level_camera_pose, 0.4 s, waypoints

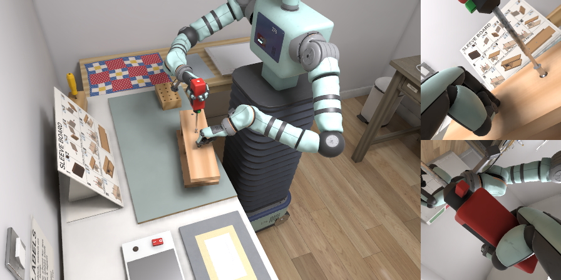R -15 683 886, -6 6 -100, 100 -4 -6, 5, tips 11 34 99, 17 54 102, 4 49 101. L 7 862 841, -38 92 -3, 87 37 33, 0, tips 18 -37 68, 14 -44 105, 5 -37 62. Base. Camera 1867, 3 70 71, 100 -5 0
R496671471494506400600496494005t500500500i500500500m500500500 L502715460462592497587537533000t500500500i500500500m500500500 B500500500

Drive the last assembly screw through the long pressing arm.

R495673471492505400600496492000t507526483i500481494m500498500 L502718460463593497588535533000i500503499
